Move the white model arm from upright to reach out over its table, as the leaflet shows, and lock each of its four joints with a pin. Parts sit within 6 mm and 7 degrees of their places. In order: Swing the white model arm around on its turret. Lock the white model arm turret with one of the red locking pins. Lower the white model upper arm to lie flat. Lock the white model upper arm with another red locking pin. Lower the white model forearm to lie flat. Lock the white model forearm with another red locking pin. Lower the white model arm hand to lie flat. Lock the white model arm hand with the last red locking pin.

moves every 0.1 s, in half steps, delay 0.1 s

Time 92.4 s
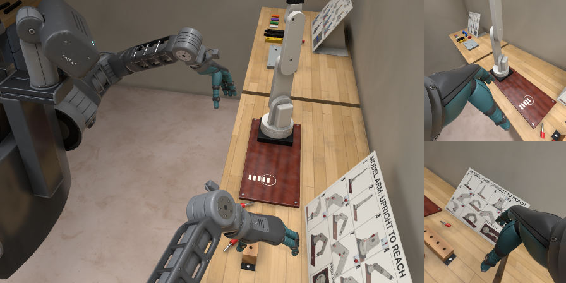C539 R540690392514598517599485506096t515488623i521606624m504606625r487607622e466651301 L517670516527592471453487413096t515512623i521394624m504394625r487393622e418665543

hold
B500504505
B500515518
B500530535
B501544551
B503554561
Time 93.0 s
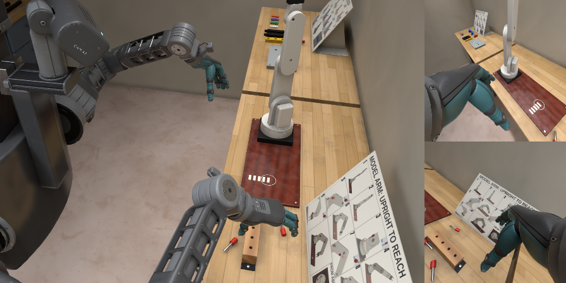C539 R541690410513598517598485513096t515488623i521606624m504606625r487607622e472652310 L510670532529592473459487410096t515512623i521394624m504394625r487393622e412665550

B505558566
B508557566
B510551561
B510541550
B509528535
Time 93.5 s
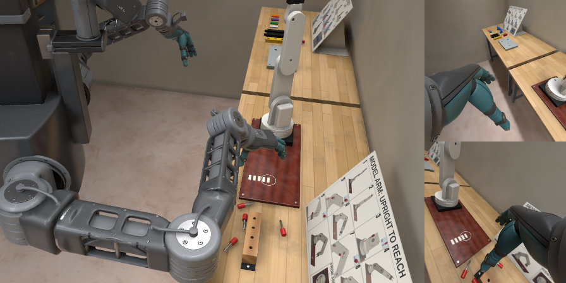C539 R543690474508598520592485535096t515488623i521606624m504606625r487607622e499651360 L484670586535592481482487403096t515512623i521394624m504394625r487393622e384665579

B505514517
hold
hold
hold
hold
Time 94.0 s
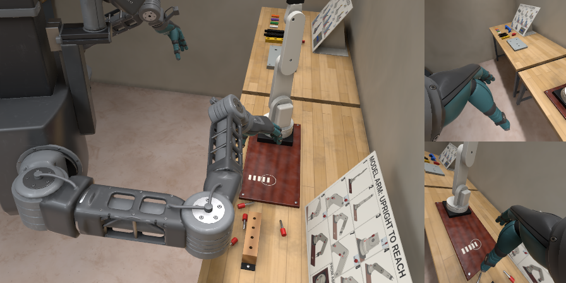C539 R542690485507598520591485539096t515488623i521606624m504606625r487607622e505651375 L478670594536592482486486402096t515512623i521394624m504394625r487393622e376665585

hold
hold
hold
hold
hold
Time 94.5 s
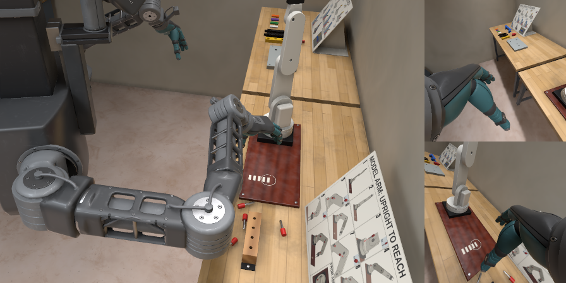C539 R542690485508598520591485540096t515488623i521606624m504606625r487607622e505651374 L478670594536592482486487402096t515512623i521394624m504394625r487393622e376665585

Li499500500m500510500r500504501
Li497500500m500534493r500524499
Li495500500m501555471r501558481
Li495500500m502550457r502560455
Lm502528461r503539449
hold
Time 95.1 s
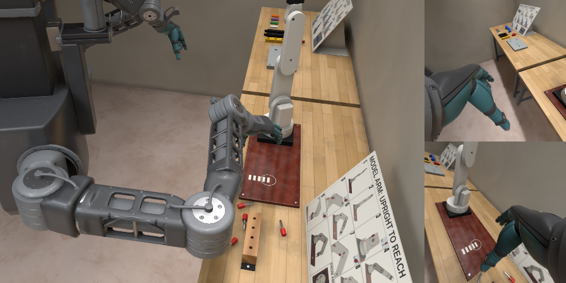C539 R542690485507598520591485540096t515488623i521606624m504606625r487607622e505651374 L478670594536592482486487402076t515512623i517395624m505448599r488449604e376665585

Lm501503492
Lm500500494r500500494
Lm500500496
hold
L503502500
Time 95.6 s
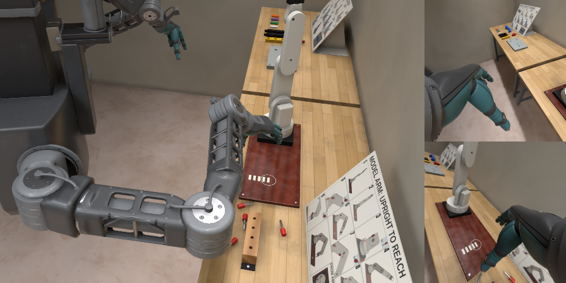C539 R542690485507598520591485540096t515488623i521606624m504606625r487607622e505651374 L478670594536592482486487402072t515512623i515395624m506456575r490460567e376665585

L506504499497504500500
L511506498496508499500
L515508497493510500500e509510502
L519512495491512498500e514514501
L525514494490514497500e514514501
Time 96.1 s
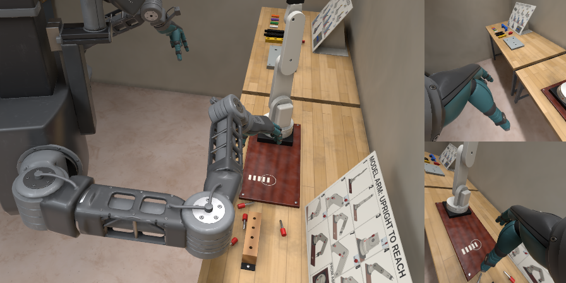C539 R542690485507598520591485540096t515488623i521606624m504606625r487607622e505652374 L480671594535591478481484403072t515512623i515395624m506457575r490460566e377665585

L529514495488516496500e516512502
L533514493488520496500e520514503
L538514489486522495500e523514503
L541514486485522493500e523514503
L543514487486524492500e526514502
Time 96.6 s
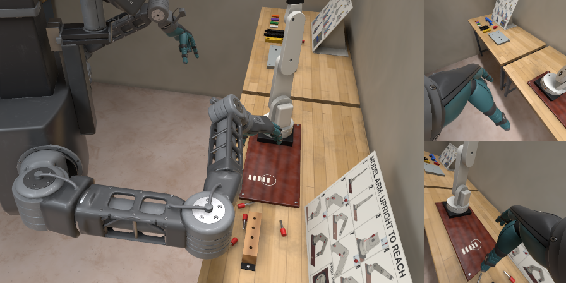C539 R542690485508598520591485540096t515488623i521606624m504606625r487607622e505651374 L489675591532587462465474410072t515512623i515395624m506457575r490460566e382669586

L547512488487526490500e530514503
L550508488487526487500e530510503
L551506486487524487500e530508503
L551504486488524486500e533508503
L553502487491524486500e533506503
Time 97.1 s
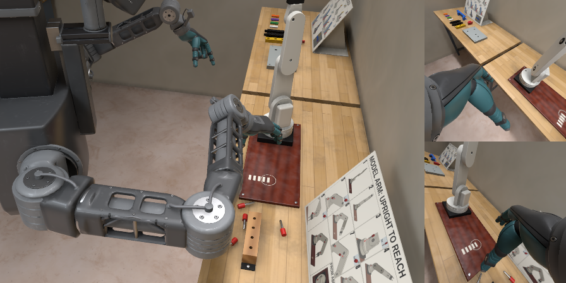C539 R542690485508598520591485540096t515488623i521606624m504606625r487607622e505651374 L501677587529578445443468425072t515512623i515395624m506457575r490460566e390671587

L553498490492522484500e533504503
L552494492493520482500e533502503
L549494495493516482500
L548492496495514484500
L546490500498514483500e532494501
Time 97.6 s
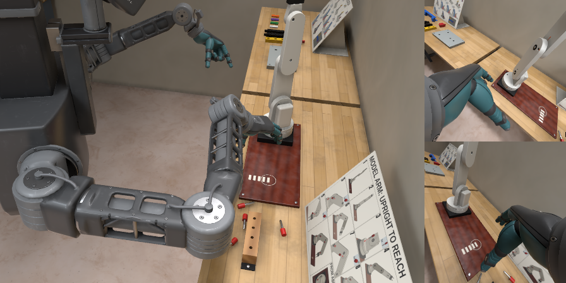C539 R542690485508598520591485540096t515488623i521606624m504606625r487607622e505652374 L515676584527570434425472440072t515512623i515395624m506457575r490460566e400671588

L543490503498512483500e526490502
L539488505499510484500e523488503
L535488507501508486500e522490501
L533488510501506486500e519488502
L530488510500504487500e514488501
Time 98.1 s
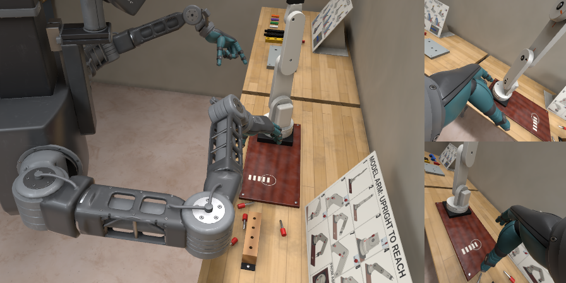C539 R542690485508598520591485540096t515488623i521606624m504606625r487607622e505651374 L526673584529565430415483450072t515512623i515395624m506457575r490460566e407669588

L524488511501502488500e512490501
L520490510502502491500e512490501
L516494509503500492500e509492502
L512492507502500494500e504492501
L506496505501500496500e502494501
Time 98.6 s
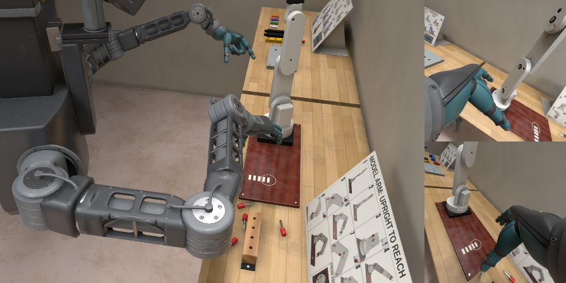C539 R542690485508598520591485540096t515488623i521606624m504606625r487607622e505652374 L533670587533563430413492452072t515512623i515395624m506457575r490460566e411666589

L503498502
hold
hold
hold
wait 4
L527508498500504497500t500497501i500504501
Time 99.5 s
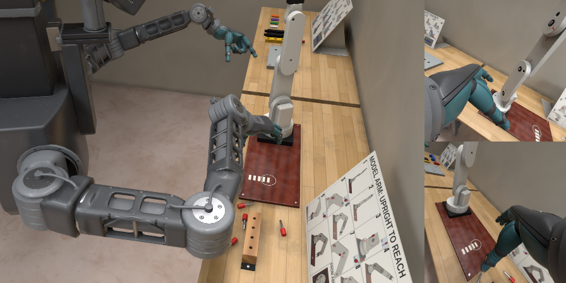C539 R542690485507598520591485540096t515488623i521606624m504606625r487607622e505651374 L534670588534563430413494452072t515512623i515395624m506457575r490460566e411666589

L558516494498508496500i500508502
L587522486496512495500t500489503i500515504m500500498r500499498
L602526485496512492500t500497501i500500501m500500499r500499500
L608530484496514492500m500500501r500500501
L602528482498512493500m500500501
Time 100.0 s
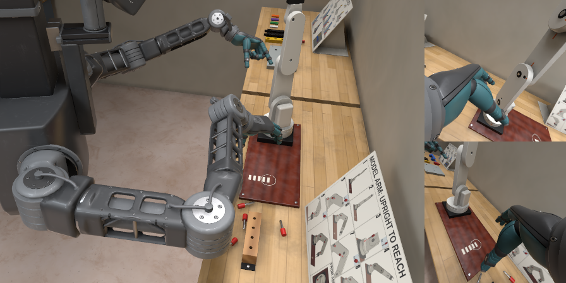C539 R542690485508598520591485540096t515488623i521606624m504606625r487607622e505651374 L553675585531559425408497460060t515505625i515403626m506457573r490459565e431673582

L577518468499508494500
L548510461501504496500
L521506473
L508502489
hold
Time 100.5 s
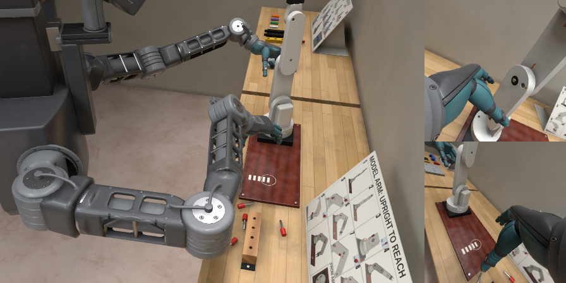C539 R542690485507598520591485540096t515488623i521606624m504606625r487607622e505651374 L568678578528557423406500466064t515507625i515401626m506457574r490460567e451672571

hold
hold
L504500488
L509500474t500496500i500502500
L513500467i500502500
L511500468t500496500
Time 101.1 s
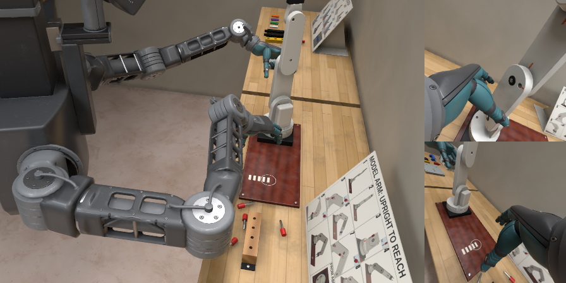C539 R542690485507598520591485540096t515488623i521606624m504606625r487607622e505652374 L569678575528557423406500466063t515506625i515401626m506457574r490460567e451672571

L506500479t500497500i500498499
Lt500496500i500492498
L501502496
Lt500497499
Lt500497499
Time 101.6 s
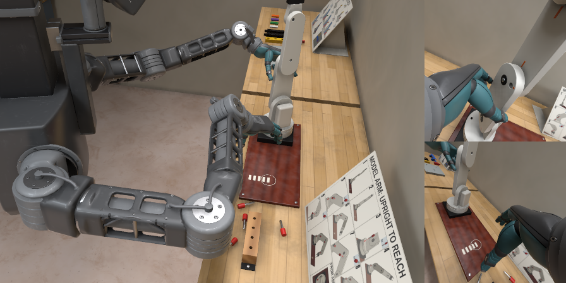C539 R542690485507598520591485540096t515488623i521606624m504606625r487607622e505651374 L570678571528557423406500465056t515500625i515401626m506457574r490460567e451674570

Lt500496500
Lt500494500
Lt500493500
Lt500495500i500504501r500500499
Lt500487500i500513503m500500498r500500497
Lt501477499i501523504m500500497
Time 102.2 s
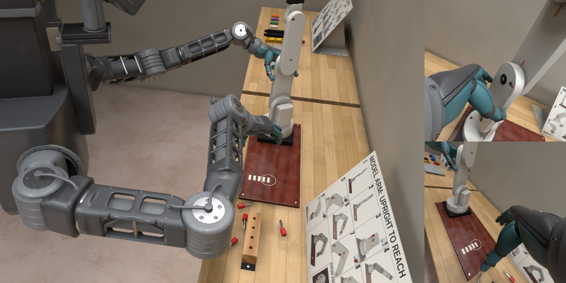C539 R542690485507598520591485540096t515488623i521606624m504606625r487607622e505651374 L570678571528557423406500466052t515495624i515399625m506457574r490460566e451674570

Lt501470497i501528502m500500497r500500497
Lt501470496m500500497r500500497
Lt501468496m500500497
Lm500500497r500500497
Lt502468495m500500497r500500497
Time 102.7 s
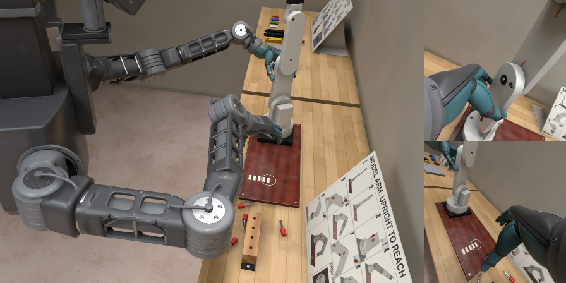C539 R542690485507598520591485540096t515488623i521606624m504606625r487607622e505651374 L570678571528557423406500466046t515494624i515409627m506456570r490460562e451673570

L500500500500492500500m500500497e482502511
L497500498500478500500m500500497r500499497
L494502498500468500500t502469496m500500497
L492502497500464500500
L494502495501462498500m500499498r500499499
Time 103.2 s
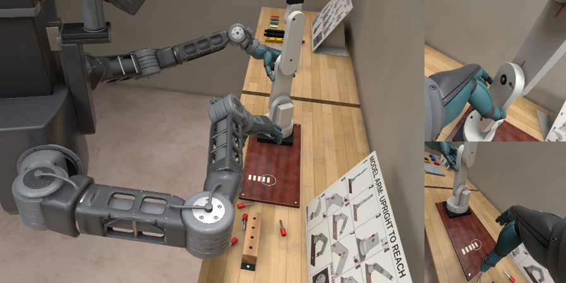C539 R542690485507598520591485540096t515488623i521606624m504606625r487607622e505651374 L570678570537557427411499454046t515493624i516409627m506456565r490459557e445675574

L494502495501462498500
L494502495500462500500
L495502494500462500500t502468496m500499499r500499499
L495502494501462498500
L498502493501462498500
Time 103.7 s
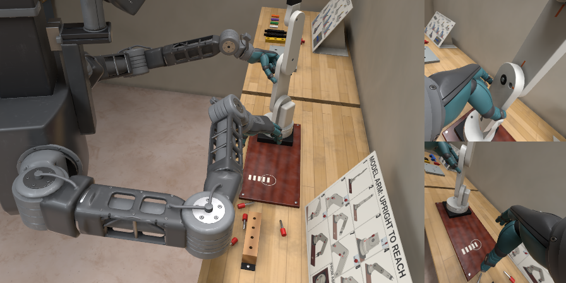C539 R542690485507598520591485540096t515488623i521606624m504606625r487607622e505651374 L569678570559557444432499427047t515493624i516409627m506455563r490458556e435676579

L498502493502462501500
L498502493502462501500
L498502493501462498500
L498502493501462498500e523512483
L500502493502462501500
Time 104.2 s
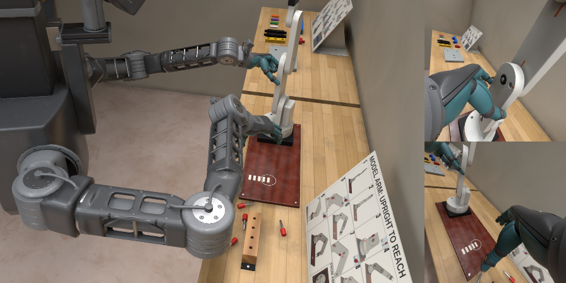C539 R542690485507598520591485540096t515488623i521606624m504606625r487607622e505651374 L568678568575557467459500409047t515493625i515409627m506455563r490457556e436680577

L500502493502466501500
L501502496502474501500t503469496
L501502498502484501500
hold
hold
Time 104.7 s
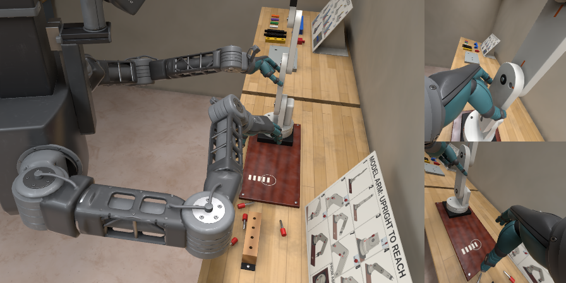C539 R542690485507598520591485540096t515488623i521606624m504606625r487607622e505651374 L568678567581557486483500401047t515493625i515409627m506455563r490457556e442682572

L502500501500498503500t502476498i500516501
L500500500502498504500t501492500i500506501
Lt500501500i500499500
Lt500503500i500498500
L500500500t500505500i500497499
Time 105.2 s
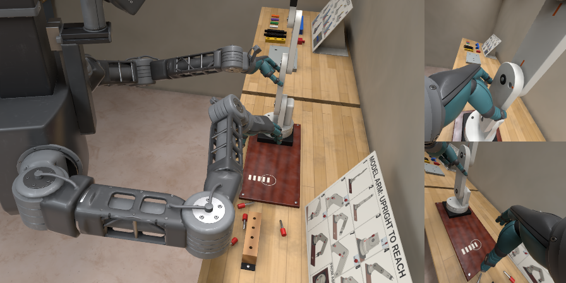C539 R542690485508598520591485540096t515488623i521606624m504606625r487607622e505651374 L568678567580559487484500401049t516495625i515406627m506455563r490457556e443682572

L497500500t500513499i500493498m500501505r500502504
L475500503t499513499i500490497m500502507r500501505
L452500506t499507500i500488496m500502507r500501505
L440502512i500493497m500500506r500501506
L444500510t500498501i500499500m500500505r500501505e449488531
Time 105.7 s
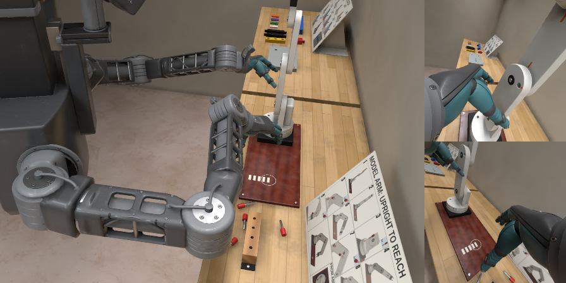C539 R542690485507598520591485540096t515488623i521606624m504606625r487607622e505651374 L561678568580559488485500401067t514509624i515397625m506457570r490459561e438682575

L465500506i500503501r500501504
hold
Lr500500501
hold
hold
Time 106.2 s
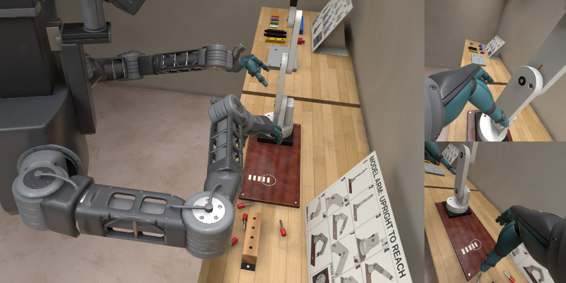C539 R542690485507598520591485540096t515488623i521606624m504606625r487607622e505651374 L555678570580559488485500401064t515507624i515400625m506457574r490460566e431681579

Ri499500500m500493500r500499500
Ri497500500m500467494r500480501
Ri495500500m501444473r501448487
Ri495500500m502448456r502437457
Rm502471460r502457447
Rm501491477r502485460
